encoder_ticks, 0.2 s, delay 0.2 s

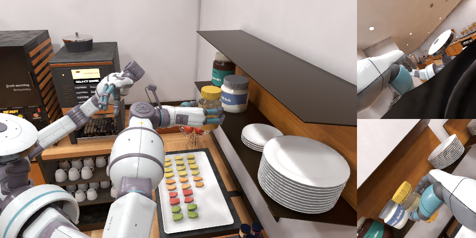R joints 37 117 15 126 52 -79 163, 579 -499 702, 98 -2 -18, -2 -100 0, 74, tips 21 10 153, 29 105 155, 5 105 155. L joints 109 11 -49 79 164 -103 -52, 475 -71 607, -60 -22 -77, 73 26 -64, 100, tips 22 2 154, 30 -118 155, 6 -118 155. Torso joints 511. Camera -111 -856 1110, 70 50 -51, 58 -81 1
2467,3381,2216,3487,2639,1149,3901,74,21,10,153,29,105,155,5,105,155,3285,2177,1491,2948,3913,878,1459,100,22,2,154,30,-118,155,6,-118,155,511

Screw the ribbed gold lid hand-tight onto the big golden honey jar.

2325,3381,2279,3372,2579,1171,3902,60,26,45,148,29,83,153,5,94,153,3284,2177,1491,2950,3913,879,1459,100,22,2,153,30,-118,155,6,-118,155,511
